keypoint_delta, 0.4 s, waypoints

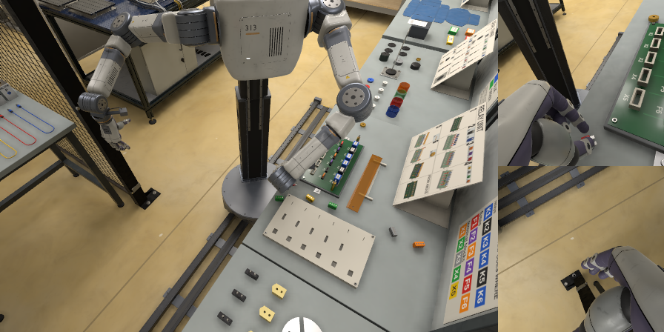R -541 809 842, 13 71 69, -12 71 -70, 96, tips 15 -12 123, 21 106 124, 4 106 125, -13 107 122, -28 104 102. L 164 874 640, 42 90 11, 23 1 -97, 0, tips 15 -36 124, 16 -57 125, 6 -44 74, -10 -40 66, -21 -39 60. Base. Camera 910, -1 78 63, 100 2 0

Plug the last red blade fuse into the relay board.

R501500502499503498500500496t500500500 L498509500504498500504498500t500500500i499500501m500500500r500500500l500500501 B500499500
